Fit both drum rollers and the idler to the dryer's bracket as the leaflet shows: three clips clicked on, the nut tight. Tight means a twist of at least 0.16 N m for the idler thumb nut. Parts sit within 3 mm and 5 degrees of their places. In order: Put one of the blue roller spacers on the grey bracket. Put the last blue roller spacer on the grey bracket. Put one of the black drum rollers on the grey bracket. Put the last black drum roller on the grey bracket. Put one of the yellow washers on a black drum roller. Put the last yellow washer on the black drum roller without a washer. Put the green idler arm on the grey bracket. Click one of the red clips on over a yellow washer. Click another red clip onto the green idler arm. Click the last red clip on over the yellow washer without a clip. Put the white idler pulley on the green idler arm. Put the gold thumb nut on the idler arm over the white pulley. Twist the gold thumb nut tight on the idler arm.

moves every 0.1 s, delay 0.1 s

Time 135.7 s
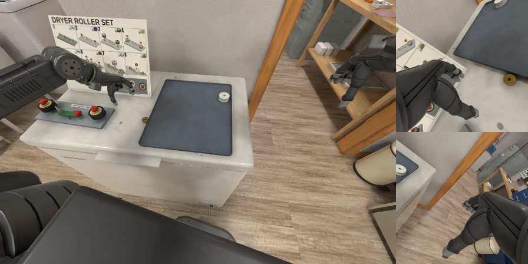C553 R584556324501600499530500595080t513490603i518589604m503589605r489590602l476588586e620519238 L432594363499600499448499415066t513500605i520421605m505422606r492466556l482467550e380551281

L586504516500496499500e541467562
L587505517500496499500e550468562
L587506518501496499500e559472561
L587506518501495499500e565479557
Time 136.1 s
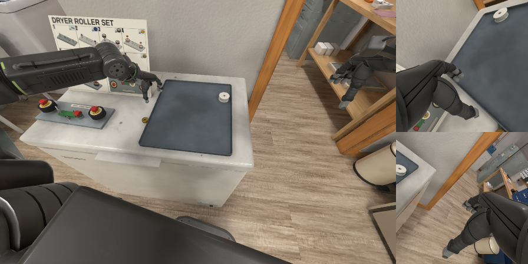C553 R584556324501600499530500595080t513490603i518589604m503589605r489590602l476588586e620519238 L459596369499600499452499412066t513500605i520421605m505422606r492466556l482467550e391541301

L586507517501495499500e571484552
L586507517501495499500
L586507517501496499500
L585508518501496499500
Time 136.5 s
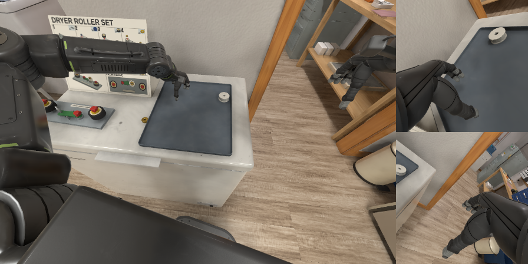C553 R584556323500600499530500595080t513490603i518589604m503589605r489590602l476588586e620519238 L486598375500600499457499410066t513500605i520421605m505422606r492466556l482467550e413534318

L585509518501496499500e585507527
L578509516501495499500e581509519
L570508514502495499500
L556507511
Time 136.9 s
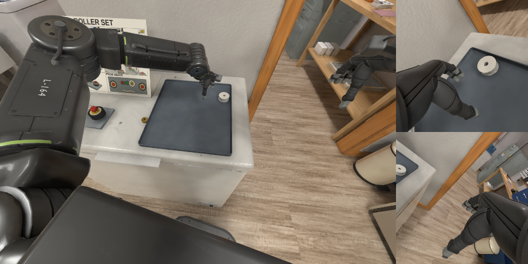C553 R584556323500600499530500595080t513490603i518589604m503589605r489590602l476588586e620519238 L513601381500600498461498408066t513500605i520421605m505422606r492466556l482467550e439536328

L542506508502497500500
L526504505
L513502503
hold
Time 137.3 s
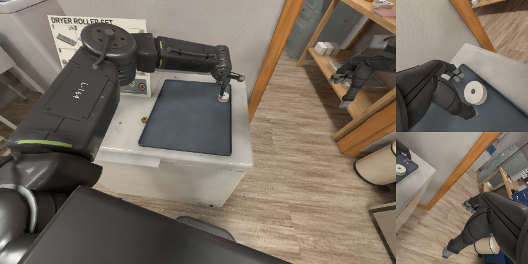C553 R584556323500600500530500595080t513490603i518589604m503589605r489590602l476588586e619519238 L529604384500600499465499407066t513500605i520421605m505422606r492466556l482467550e455539329

hold
hold
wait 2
L498499499
L497499500
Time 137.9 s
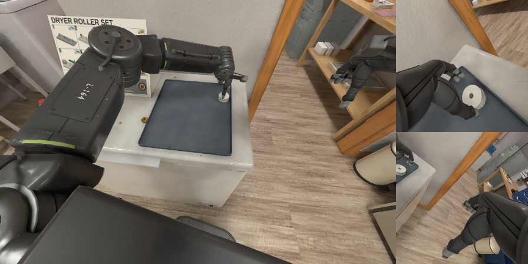C553 R584556323500600500530500595080t513490603i518589604m503589605r489590602l476588586e619519238 L530604385500600500465500406066t513500605i520421605m505422606r492466556l482467550e457540329

hold
hold
hold
L499505499
L499510498
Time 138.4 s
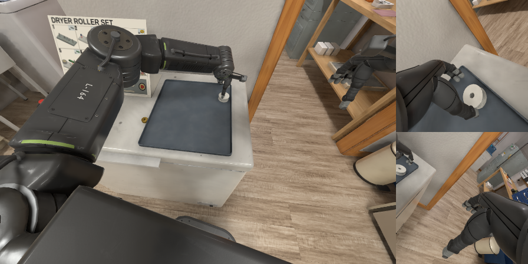C553 R584556323500600500530500595080t513490603i518589604m503589605r489590602l476588586e619519238 L530604385500600500465500406066t513500605i520421605m505422606r492466556l482467550e456540329

L499514498
L499515498
L499514499
L499512499t500498500i500502500m500502500
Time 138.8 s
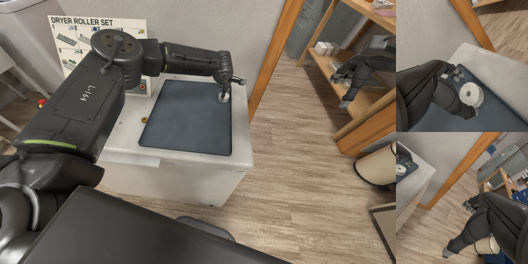C553 R584556323500600500530500595080t513490603i518589604m503589605r489590602l476588586e619519238 L530608385500600500465500406066t513500605i520421605m505422606r492466556l482467550e457542329

L499509499t500495500i500505500m500505500
L499507499
Lt500495500i500505500m500505500
L499502499t500496500i500505500m500505500
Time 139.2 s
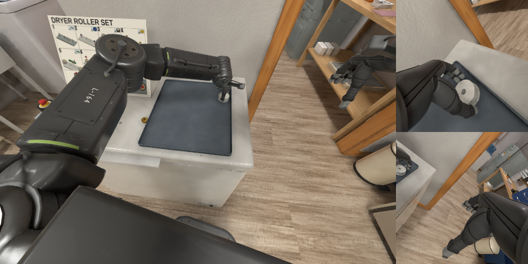C553 R584556323500600500530500595080t513490603i518589604m503589605r489590602l476588586e619519238 L530611385500600500465500406058t513496605i520425605m505426606r492466556l482467550e457544329

Lt500496500i500505500m500505500
Lt500496500i500505500m500505500
Lt500496500i500505500m500505500
Lt500496500i500505500m500505500
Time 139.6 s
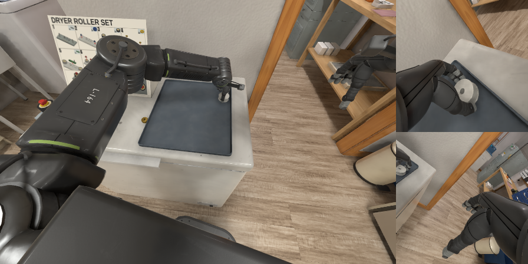C553 R584556323500600500530500595080t513490603i518589604m503589605r489590602l476588586e619519238 L530612385500600500465500406048t513491605i520431605m505432606r492466556l482467550e457544329

Lt500496500i500505500m500506500
Lt500496500i500505500m500506500
Lt500496500i500505500m500506500
Lt499501500i500505500m500500499
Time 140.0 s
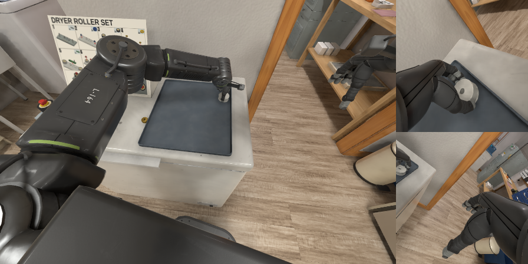C553 R584556323500600500530500595080t513490603i518589604m503589605r489590602l476588586e619519238 L530612385500600500465500406038t513488605i520438605m505438606r492466556l482467550e457544329

Lt500495500i500502500m500503499
Lt501486498i500505499m500507498r500500498l500499499
L494496499t502478496i499508498m500510497l501500498e498496500
L486490497t502477495i499510497m499511496r500500497l501500498e488491500
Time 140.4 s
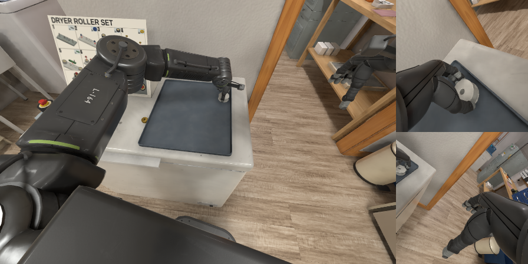C553 R584556323500600500530500595080t513490603i518589604m503589605r489590602l476588586e619519238 L530612385500600500465500406036t513487605i520440606m505439606r492466555l482467550e457544329

L472486495t501477495i499511497m499513496l501500498e474487500
L456484492r500500498l501500498e457484498
L440483490r500500498e442482494
L426483488r500500498l500500498e431484489
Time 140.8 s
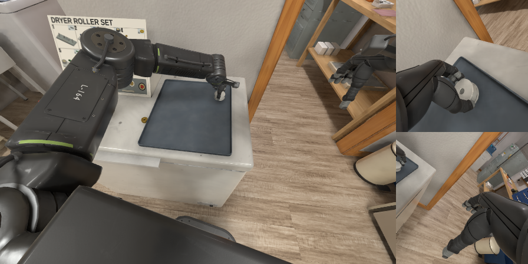C553 R584556323500600500530500595080t513490603i518589604m503589605r489590602l476588586e619519238 L523608384500600500465500406034t513486605i520440605m505439606r492466552l483467547e450540329

L418484486e424488482
L414484486r500500498l500500498e422492475
L414485485499499500500e424496469
L414486485e427500463
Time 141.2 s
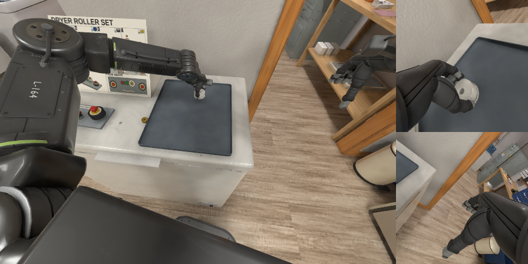C553 R584556323500600499530500595080t513490603i518589604m503589605r489590602l476588586e620519238 L499603380500600501465501406034t513486605i520440605m505439606r492467550l482467545e426536324

L414487484t502477495r500499498l500499499e431505458
L414487484e433514452
L413488483e437522447
L412488484e444524444
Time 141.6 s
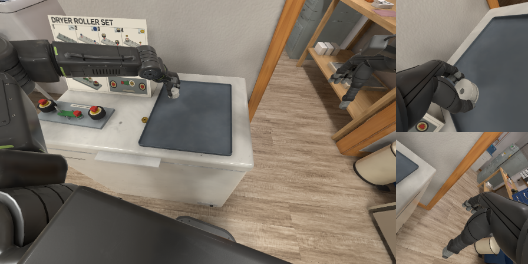C553 R584556323500600499530500595080t513490603i518589604m503589605r489590602l476588586e620519238 L471599376500600501466501406034t513486605i520440605m505439606r492466548l482466543e403537311

L412489484
L412489484
L413490483r499499499l500499499
L413492483
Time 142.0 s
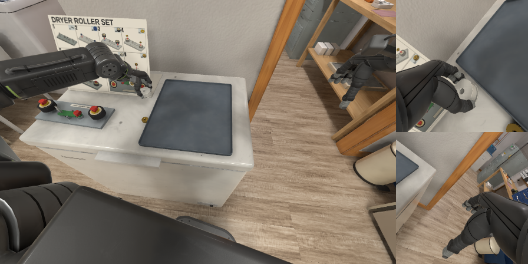C553 R584556323500600499530500595080t513490603i518589604m503589605r489590602l476588586e620519238 L443595371501600501466501406034t513486605i520440605m505439606r492466548l482466543e385545293

L412493484
L412494484
L411494484
L411495484e494518471
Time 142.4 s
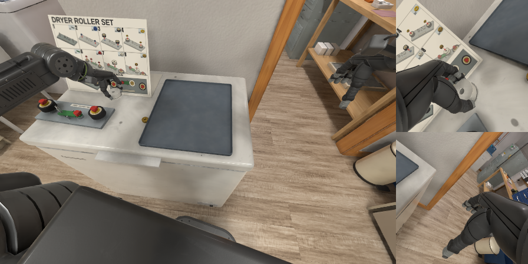C553 R584556324500600499530500595080t513490603i518589604m503589605r489590602l476588586e620519238 L415593367501600500466501406034t513486605i520440605m505439606r491465547l482465542e378554276

L412497484e496514478
L412498485e499513486
L417501485e500508492
L425503486500499501500
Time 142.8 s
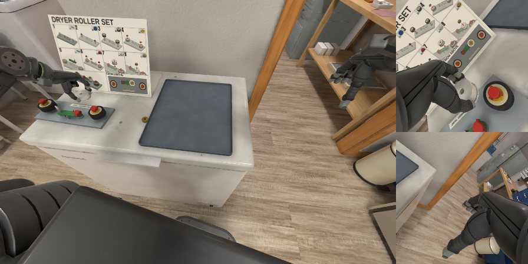C553 R584556324500600499530500595080t513490603i518589604m503589605r489590602l476588586e620519238 L387592362501600500466500406034t513486605i520440605m505439606r491465547l482465542e376559268

L438506487
L452507490
L468507492
L482504495
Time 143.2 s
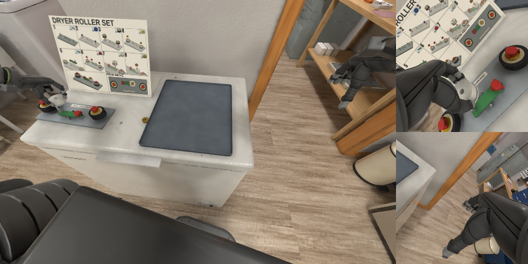C553 R584556324500600499530500595080t513490603i518589604m503589605r489590602l476588586e620519238 L366594359501600500466500406034t513486605i520440605m505439606r491465547l482465542e377560267

hold
hold
hold
hold
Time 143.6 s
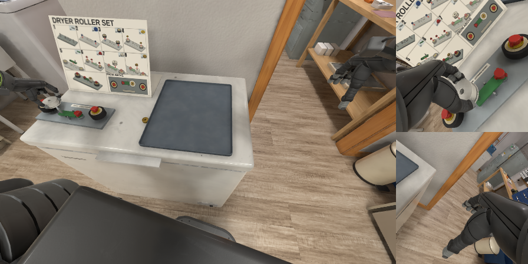C553 R584556324500600499530500595080t513490603i518589604m503589605r489590602l476588586e620519238 L361595358500600500466500406034t513486605i520440605m505439606r491465547l482465542e377560268

hold
hold
L502499498
hold
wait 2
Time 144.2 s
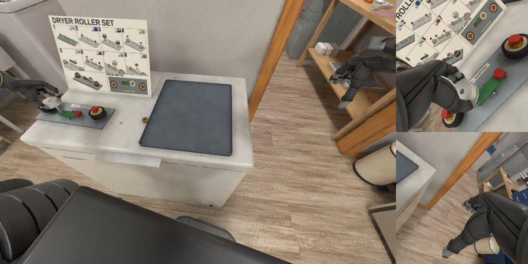C553 R584556324500600499530500595080t513490603i518589604m503589605r489590602l476588586e620519238 L361595357500600500467500406034t513486605i520440605m505439606r491465547l482465542e376560268

L501498499
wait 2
L501500499
L500502498
L500504498
L499505498
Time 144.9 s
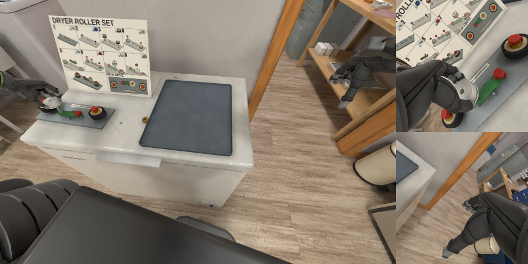C553 R584556324500600499530500595080t513490603i518589604m503589605r489590602l476588586e620519238 L361596357500600500467500406034t513486605i520440605m505439606r491465547l482465542e376560267

L500505498
L500505499
L501505499i498512497m500512496r500499500
L500506499
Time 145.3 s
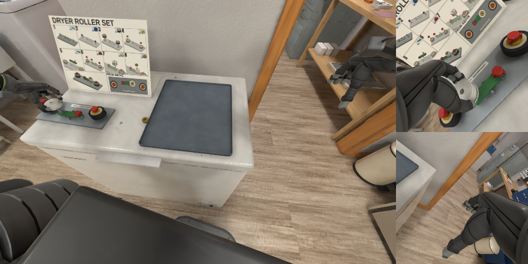C553 R584556324500600499530500595080t513490603i518589604m503589605r489590602l476588586e620519238 L361598357500600500467500406034t513486605i520440605m505439606r491465547l482465542e376561267

L501506498
L501506498
L501506498
L500505499
